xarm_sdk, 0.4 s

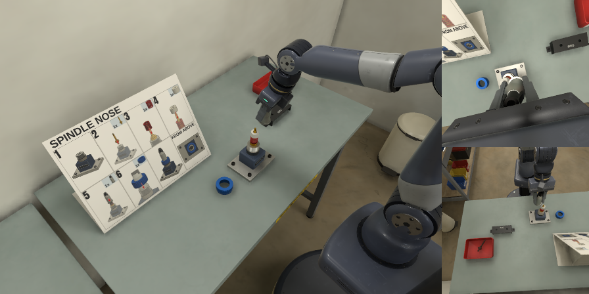R 511 66 201, 29 5 -96, 18 -98 1, 32. Base. Camera 66 616 800, 52 -44 -73, -65 -76 0
arm.set_servo_cartesian([511.4, 66.5, 200.7, 179.6, -17.1, 10.5])
arm.set_gripper_position(248)
base.move(0.0, 0.0, 0.0)

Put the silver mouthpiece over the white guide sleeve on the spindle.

arm.set_servo_cartesian([513.3, 100.8, 180.6, 179.9, -17.5, 12.6])
arm.set_gripper_position(151)
base.move(-0.1, 0.2, 0.0)
